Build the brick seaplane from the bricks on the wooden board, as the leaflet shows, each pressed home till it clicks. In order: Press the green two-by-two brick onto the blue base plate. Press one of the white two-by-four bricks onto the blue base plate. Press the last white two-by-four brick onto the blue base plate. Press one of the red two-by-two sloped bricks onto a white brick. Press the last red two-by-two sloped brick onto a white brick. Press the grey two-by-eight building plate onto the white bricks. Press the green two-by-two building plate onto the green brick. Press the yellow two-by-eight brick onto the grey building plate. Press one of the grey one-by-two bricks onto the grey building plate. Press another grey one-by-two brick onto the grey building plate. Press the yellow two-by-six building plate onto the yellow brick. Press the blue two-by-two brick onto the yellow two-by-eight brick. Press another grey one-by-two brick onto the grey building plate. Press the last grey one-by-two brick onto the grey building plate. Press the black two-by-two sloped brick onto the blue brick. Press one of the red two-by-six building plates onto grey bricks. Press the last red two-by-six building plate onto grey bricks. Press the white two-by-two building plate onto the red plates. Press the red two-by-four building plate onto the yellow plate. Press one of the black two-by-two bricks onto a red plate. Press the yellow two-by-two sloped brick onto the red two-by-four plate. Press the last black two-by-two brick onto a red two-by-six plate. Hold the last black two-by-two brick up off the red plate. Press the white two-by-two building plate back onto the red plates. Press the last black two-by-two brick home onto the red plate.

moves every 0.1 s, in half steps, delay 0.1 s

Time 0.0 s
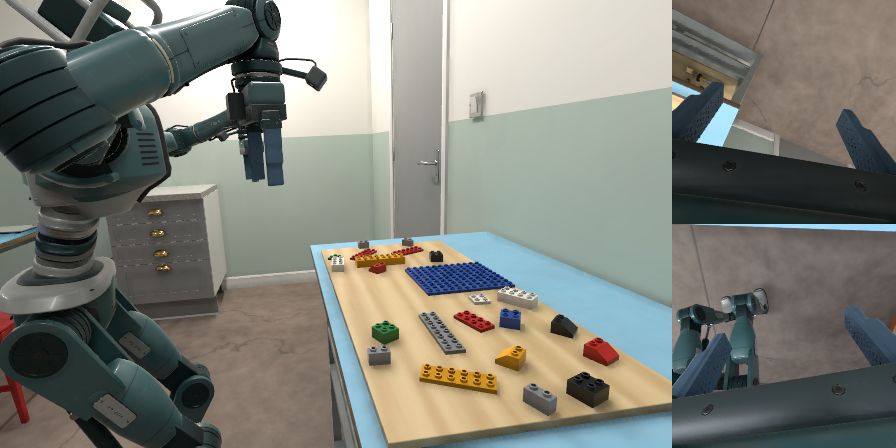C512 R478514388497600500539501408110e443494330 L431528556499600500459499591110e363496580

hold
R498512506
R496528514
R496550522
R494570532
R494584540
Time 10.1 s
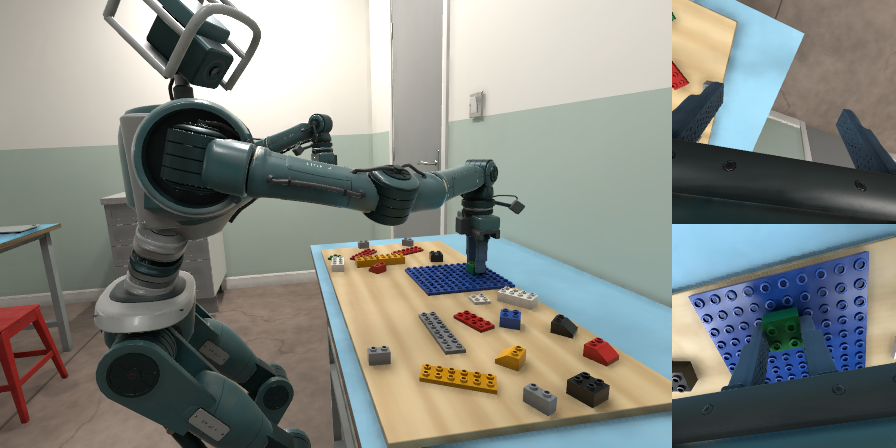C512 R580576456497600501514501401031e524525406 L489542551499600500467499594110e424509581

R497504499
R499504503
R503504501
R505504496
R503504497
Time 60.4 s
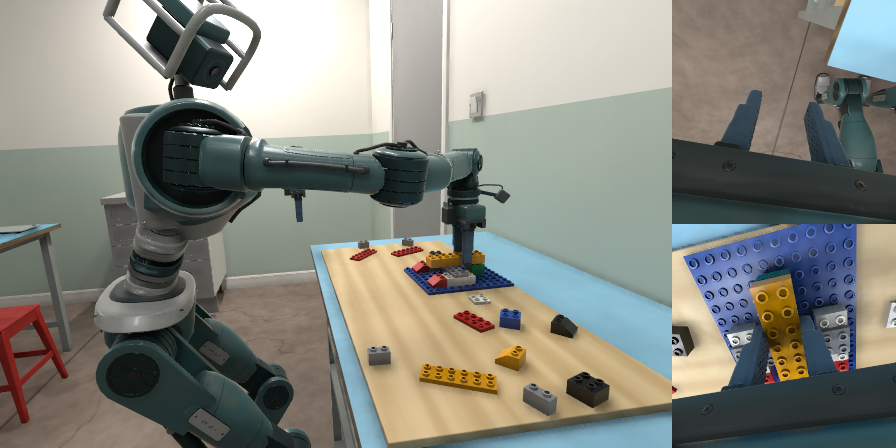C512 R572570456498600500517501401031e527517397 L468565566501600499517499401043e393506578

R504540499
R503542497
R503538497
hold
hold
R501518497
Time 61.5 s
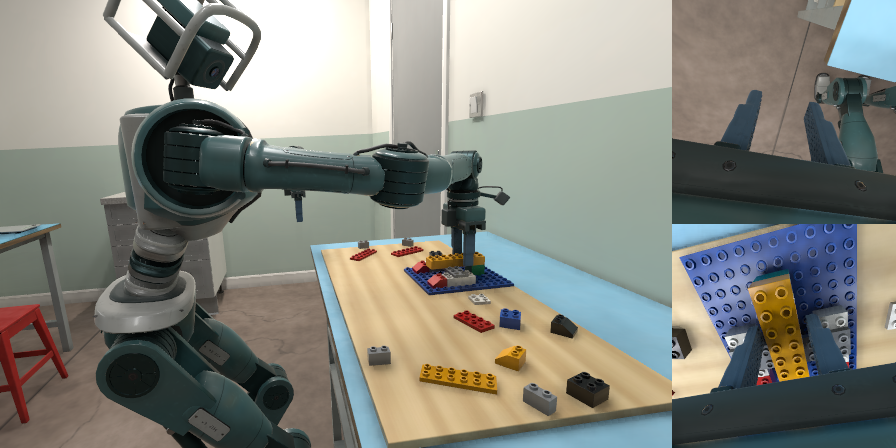C512 R572571456498600500517500401043e526517396 L468565566501600499517499401043e393506578

R499476498
R496456493500500500484
R476456466e501490453
R453466436501502502500e494502413
R441476412
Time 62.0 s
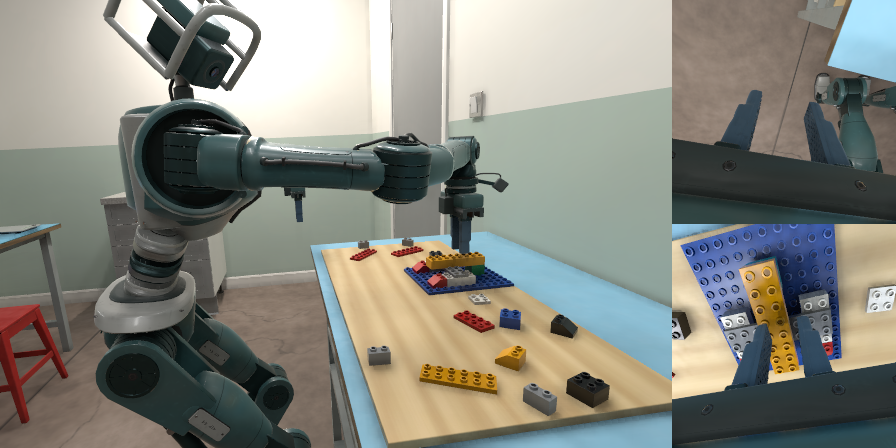C512 R569562451498600500517500401027e527515392 L468565567501600499517499401043e393506578

R435484402500502500500
R435494402500504500500
R438498403499504503500
R435502402
R431504403499502503500
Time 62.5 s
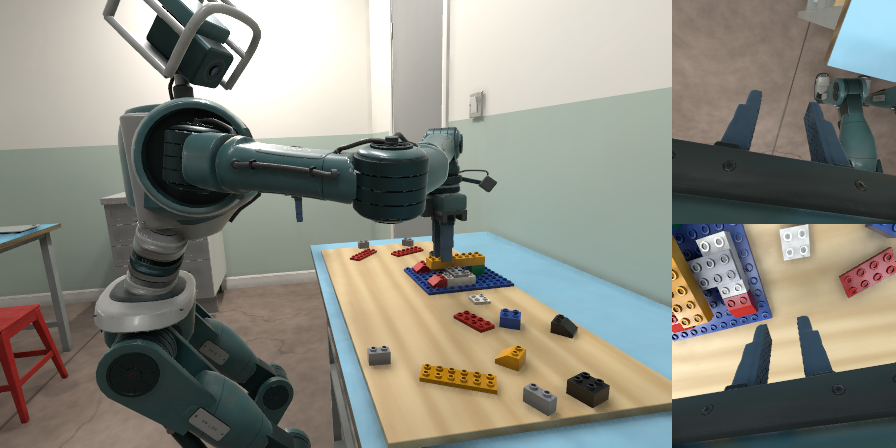C512 R552559424499600500514500401027e519515361 L468565566501600499517499401043e393506578

R430506405501504502500
R431506403501504502500
R434510400
R438512398499502503500
R439516402499504503500
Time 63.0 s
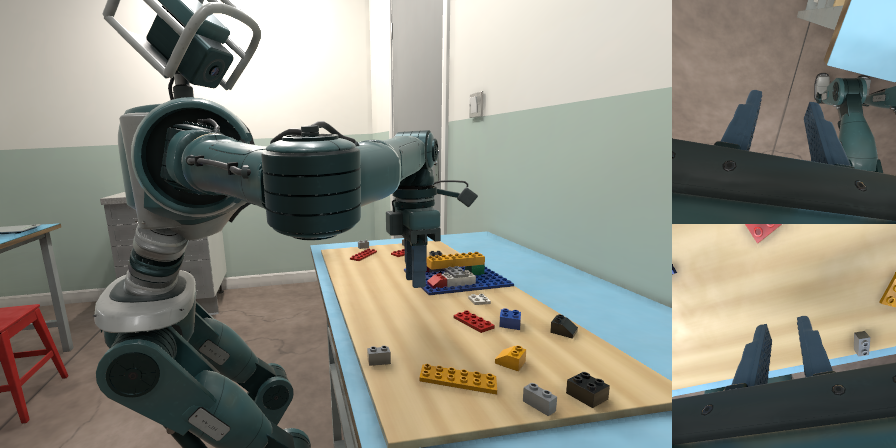C512 R533561397498600501511501401027e498512335 L468565566501600499517499401043e393506578

R439522407
R443528418500502500500
R451532430500502500500
R464536451
R478534474
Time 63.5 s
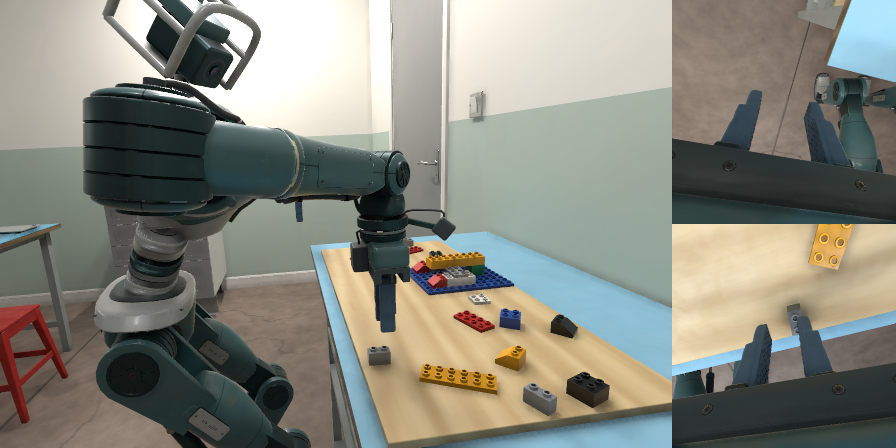C512 R518568375498600500509501400027e470504320 L468565566501600499517499401043e393506578

R492520490
hold
R500500500500502500500
R500500500
R500504500
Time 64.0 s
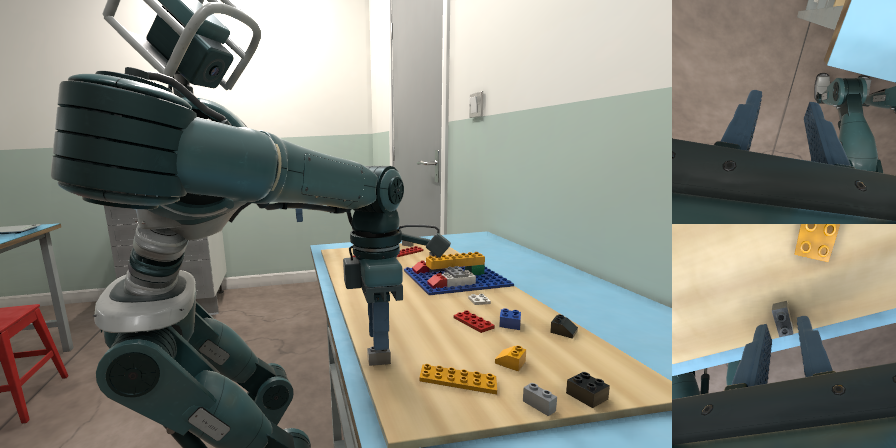C512 R516572373498600501508501400027e466502319 L468565566501600499517499401043e393506578

R502518499
R503532501
R501530502
R500520500500500500473
R500510500
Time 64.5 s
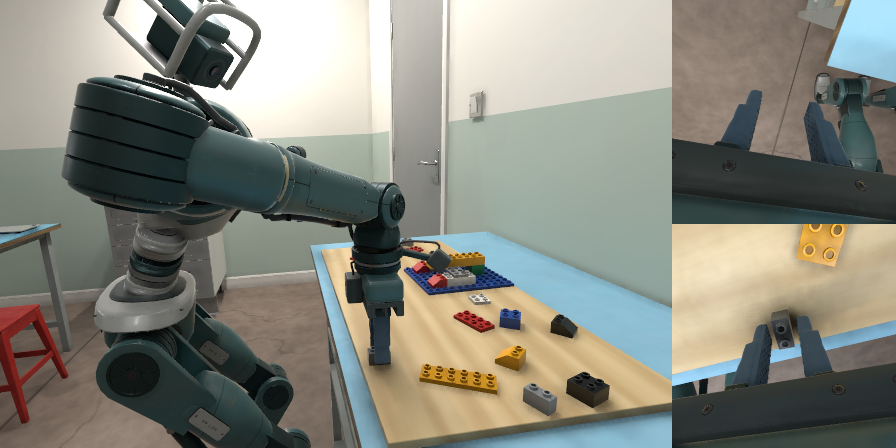C512 R517578373498600500508501400027e468503320 L468565566501600499517499401043e393506578

hold
hold
R503496501
R510480509
R521464525
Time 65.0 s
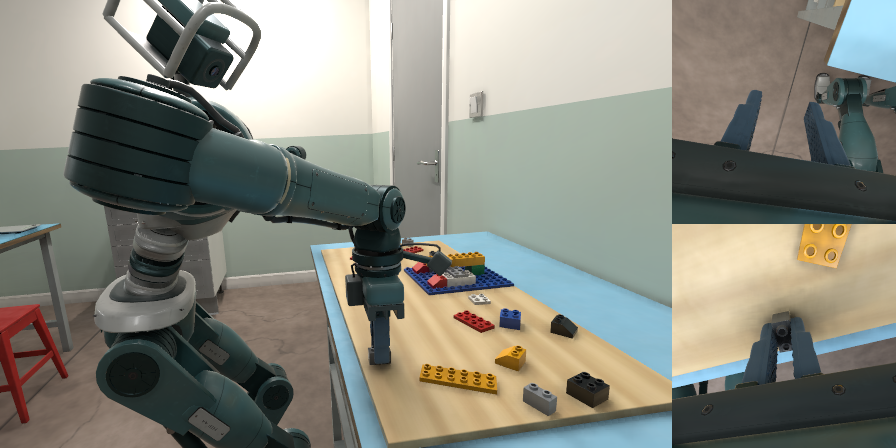C512 R517577373498600501508501400015e468503320 L468565566501600499517499401043e393506578

R539468554500498500500
R557478582500496500500
R569484599500496500500e619546559
R574486606500496500500e620536573
R578486605
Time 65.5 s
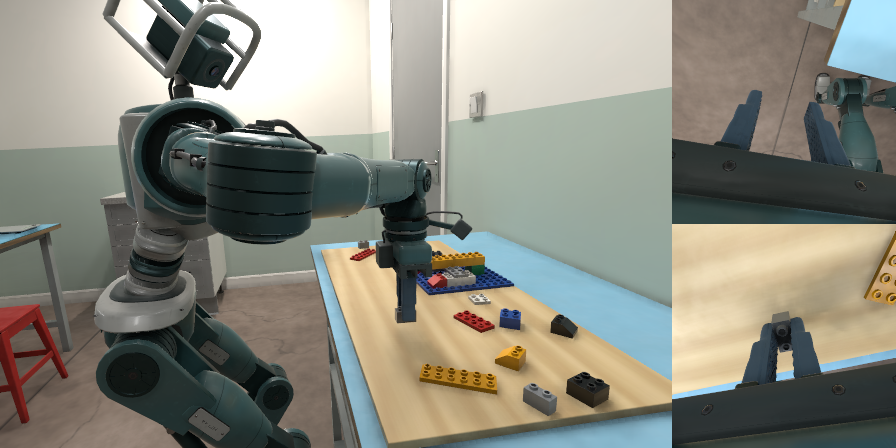C512 R531570393497600500511501401015e488511328 L468565566501600500517499401043e393506578

R580486604500496500500
R579486602
R577490603501496497500
R575494603501496497500
R573498604499496498500
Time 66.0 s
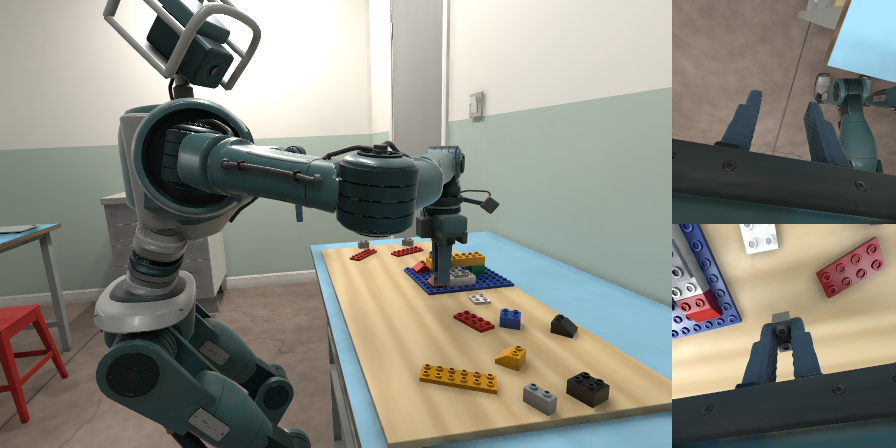C512 R553567421497600500514501401015e514517353 L468565566501600500517499401043e393506578

R563502586
R552504565501498497500
R535504541
R520508523
R510506509
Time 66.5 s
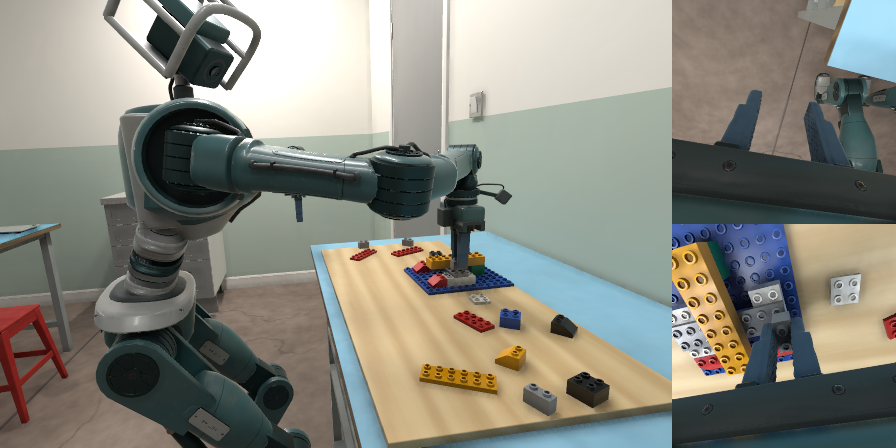C512 R566567440497600500515500401015e524518378 L468565566501600500517499401043e393506578

R503502501500498500500
hold
hold
R501508502
R501516504
R500512500
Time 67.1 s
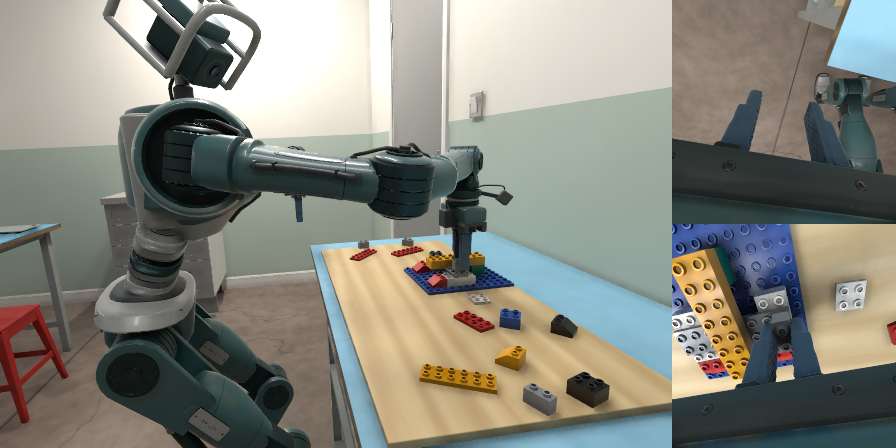C512 R567568441497600500516500401015e525518380 L468565566501600499517499401043e393506578

R497506497
hold
R498506501
R502506499
R503506497
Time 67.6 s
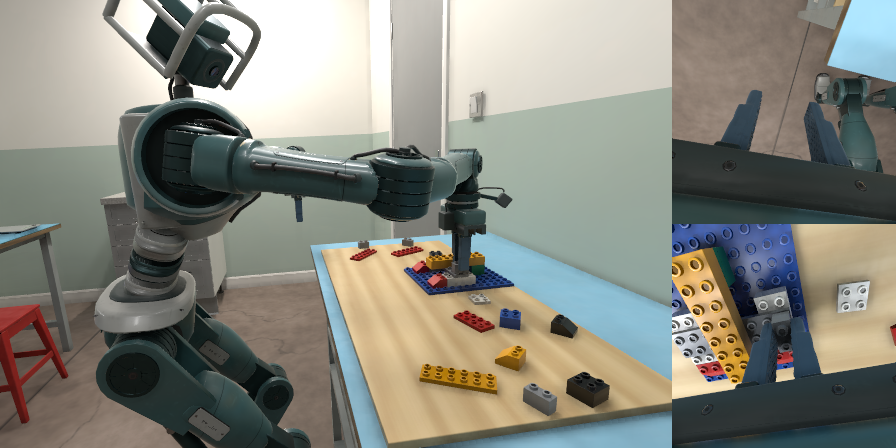C512 R567569441498600500516500401015e525519379 L468565566501600499517499401043e393506578

hold
R502508499
R500512500
R501520497
R501518497
